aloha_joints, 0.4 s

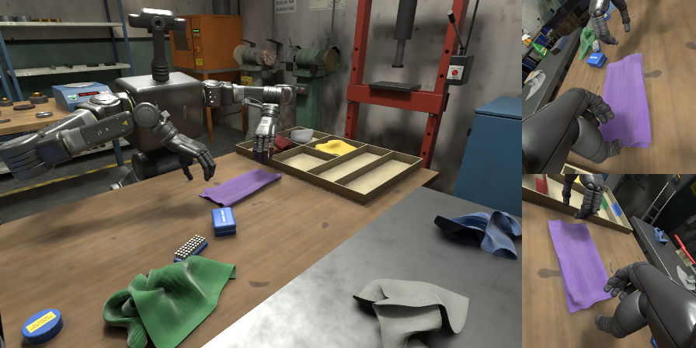R joints 87 58 -67 128 75 -65 25, 447 -127 889, 6 6 -100, 69 71 9, 38, tips 15 20 124, 21 73 126, 4 73 126, -13 74 122, -28 76 109. L joints 92 58 -75 119 92 -60 -2, 454 131 877, 2 -4 -100, -46 89 -5, 35, tips 14 -22 125, 21 -72 125, 4 -72 125, -12 -72 122, -27 -74 109. Torso joints 171. Base. Camera 1167 -585 1272, -64 64 -42, 71 70 -2
[1.610, 1.008, -1.301, 2.081, 1.601, -1.045, -0.038, 0.36, 0.014, -0.022, 0.125, 0.021, -0.072, 0.125, 0.004, -0.072, 0.125, -0.012, -0.072, 0.122, -0.027, -0.074, 0.109, 1.513, 1.012, -1.161, 2.238, 1.302, -1.136, 0.435, 0.40, 0.015, 0.020, 0.124, 0.021, 0.073, 0.126, 0.004, 0.073, 0.126, -0.013, 0.074, 0.122, -0.028, 0.076, 0.109, 0.171, 0.000, 0.000, 0.000]

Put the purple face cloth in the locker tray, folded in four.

[1.601, 0.941, -1.267, 1.952, 1.766, -1.111, -0.338, 0.37, 0.015, -0.022, 0.124, 0.021, -0.071, 0.125, 0.004, -0.072, 0.125, -0.012, -0.072, 0.122, -0.027, -0.074, 0.109, 1.526, 1.074, -1.111, 2.175, 1.440, -1.109, 0.269, 0.42, 0.015, 0.019, 0.124, 0.021, 0.074, 0.126, 0.004, 0.075, 0.126, -0.013, 0.075, 0.122, -0.028, 0.076, 0.109, 0.171, 0.000, 0.000, 0.000]
